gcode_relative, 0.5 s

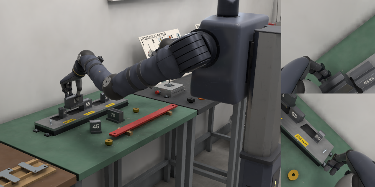R 542 -255 123, 0 0 -100, 99 11 0, 48, tips 15 15 125, 24 79 125, 6 79 125, -10 40 66, -21 39 59. L 727 35 100, -2 0 -100, -100 6 2, 24, tips 15 -27 124, 23 -66 125, 6 -65 126, -10 -43 56, -22 -41 51. Base. Camera -489 1329 689, 53 -79 -31, -83 -56 1

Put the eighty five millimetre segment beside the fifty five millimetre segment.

T1 G91 G1 X-7.7 Y-8.3 Z1.4 A0.1 B0.1 C0.5 S48.6
T2 G91 G1 X1.8 Y-1.2 Z-19.9 A0.0 B0.0 C0.3 S9.1
